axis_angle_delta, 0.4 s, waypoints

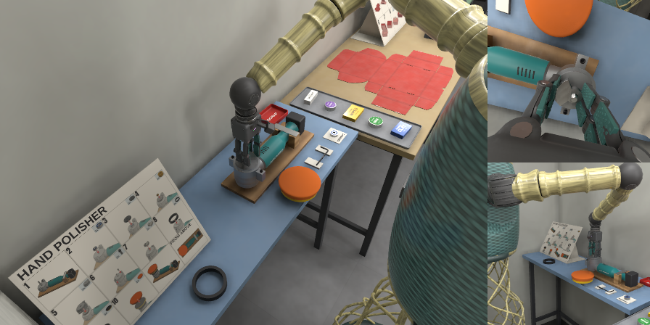R 672 -132 134, 0 0 -100, 0 100 0, 40. Base. Camera 162 527 929, 44 -55 -71, -80 -59 -4

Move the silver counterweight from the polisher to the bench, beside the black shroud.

position: 0.1 -0.1 4.2; rotation: 0.89 -0.34 0.31 0.2; gripper: 0.1
base: 0.0 0.0 0.0
